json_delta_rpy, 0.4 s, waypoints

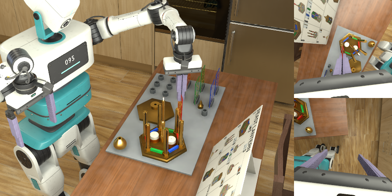R 274 -291 1167, 0 0 -100, 0 -100 0, 128. L 536 168 1126, 0 0 -100, -73 -68 0, 2. Base. Camera 1096 -835 1997, -46 65 -61, 82 57 -1

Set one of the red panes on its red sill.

{"right": {"position": {"x": -0.1, "y": 0.7, "z": -0.2}}, "left": {"position": {"x": 0.5, "y": 0.2, "z": -9.8}, "rotation": {"roll": 0.0, "pitch": -0.1, "yaw": -0.1}, "grip": 0.02}, "base": {"forward": 0.2, "left": 0.0, "turn_left": 0.0}}
